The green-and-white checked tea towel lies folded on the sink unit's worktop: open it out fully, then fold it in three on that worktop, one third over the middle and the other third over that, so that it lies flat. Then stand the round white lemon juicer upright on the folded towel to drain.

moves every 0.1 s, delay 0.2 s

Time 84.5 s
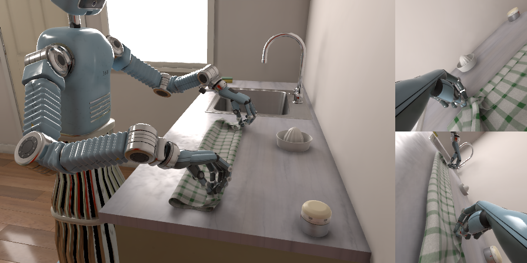C522 R508611423527595482575492566000t516583625i525590627m507593628r489591622l472593606e401587423 L545610546502600499409502542000t516420626i525409628m506409628r489410622l472407606e459587614

R500488499 L497490508
R500490499 L498492506
R500494500 L499495503
hold
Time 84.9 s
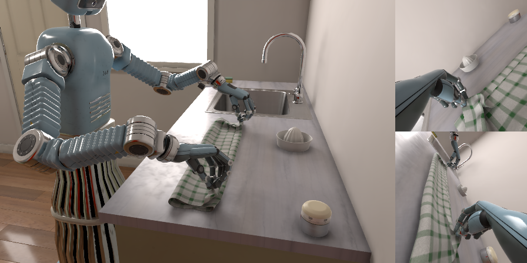C522 R508607422527595482575492566000t516583625i525590628m507593628r489591622l472593606e401585422 L544606549502600499409502542000t516420626i525409628m506409628r489410622l472407606e459585616

hold
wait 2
R499499500501500501500 L500499501
R499497499502500504500 L499497505501501502500
R499494498503501507500 L497495509501502504500
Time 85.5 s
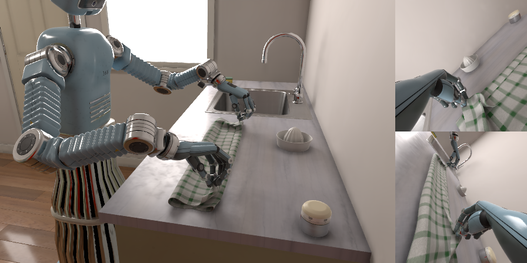C522 R508606422526595482575492566000t516583625i525590628m507593628r489591622l472593606e401584421 L544606549502600499409502542000t516420626i525409628m506409628r489410622l472407606e459585617

R498492497505502510500 L495493513501503505500
R497490496506502512500 L494491516501503506500
R498489495506502512500 L494490517502503507500
R498490496506502513500 L495491517502503508500
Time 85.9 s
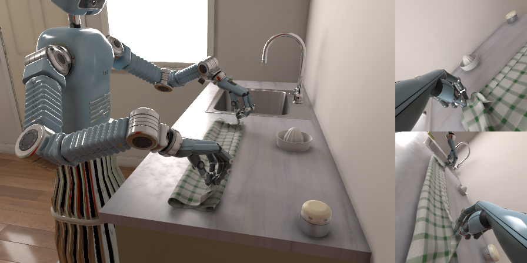C522 R506604421514598488577497564000t516583625i525590628m507593628r489591622l472593606e406578419 L542603554496600501411496545000t516420626i525409628m506409628r489410622l472407606e459581620

R497490496506503513500 L495491517501503508500
R497490496506503512500 L494491516501503507500
R498492496505502510500 L495492513501503506500
R499495497503501507500 L497494509501502504500
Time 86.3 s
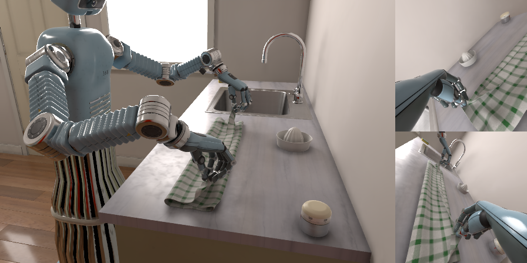C522 R504599420494600497579506561000t516583625i525590628m507593628r489591622l472593606e414571418 L540599561484599503414485549000t516419626i525409628m506409628r489410622l472407606e461575624

R499497499501500504500 L498497504501501502500
R499498500500500501500 L499499502
hold
R500500500 L500500500
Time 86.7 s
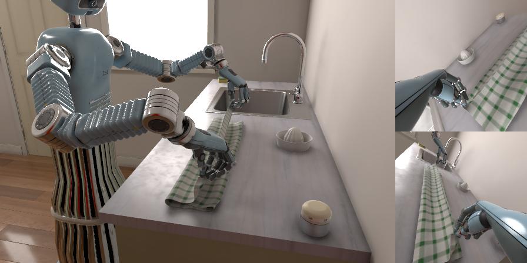C522 R503598419485599502578511561000t516583625i525590628m507593628r489591622l472593606e417568419 L538597565480598505416480551000t516419626i525409628m506409628r489410622l472407606e461573625

hold
hold
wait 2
R504502499501502503500 L505502500501500503500
R509504497501503506500 L510505499501500506500
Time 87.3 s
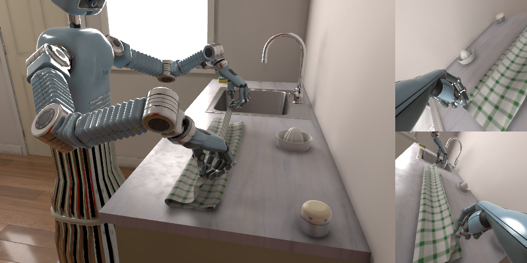C522 R503598419485599502579511561000t516583625i525590628m507593628r489591622l472593606e417568419 L538597565480598505416480551000t516419626i525409628m506409628r489410622l472407606e461573625

R514507496501504508500 L515508498502500508500
R515509496501506509500 L516510498502500510500
R513511496501508510500 L514511498502500510500
R511513496501509510500 L512514498502501509500
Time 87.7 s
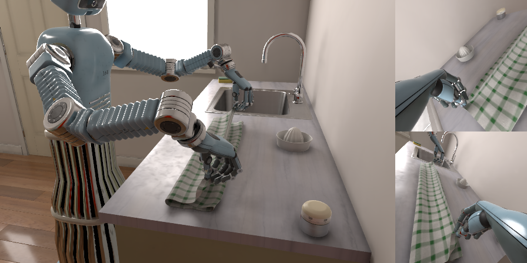C522 R508601418474596506581519556000t516583625i525590628m507593628r489591622l472593606e427563422 L543600564467594507420468551000t516419626i525409628m506409628r489410622l472407606e469569617

R509515497500509510500 L509516498502501508500
R507515497499510509500 L507516498502501507500
R504512498499508507500 L505514499501502506500
R502508499499506505500 L503510500501501504500
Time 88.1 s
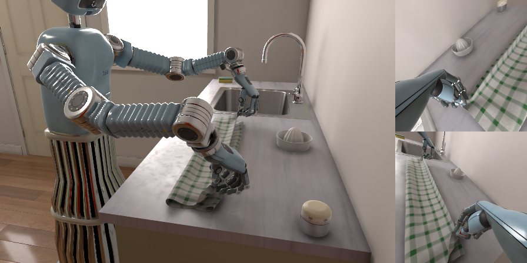C522 R512607417460591512584531544000t516583625i525590628m507593628r489591622l472593606e436559427 L547607563454588510426456551000t516419626i525409628m506409628r489410622l472407606e475567608

R502504500
L500500500500500500500
hold
L500500500
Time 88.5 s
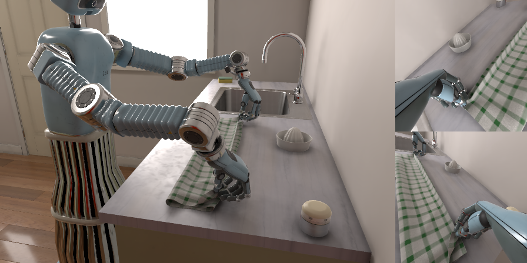C522 R512609417457589514585535539000t516583625i525590628m507593628r489591622l472593606e438558429 L548610563451586511428453551000t516419626i525409628m506409628r489410622l472407606e476566605

hold
R500499499500500499500 L501500500500500499500
R502499498500501497500m499494498 L503499500
R503499498499501496500t500503499i500501499m500500498r500505501l500504500 L503499501500500499500t501497499i500500499m500498499r500495501l500495500
R502500498499500497500t500494501i501511500m500510499r500512501l500511501 L503499501t501505501i500489500m501488500r500488501l499489501
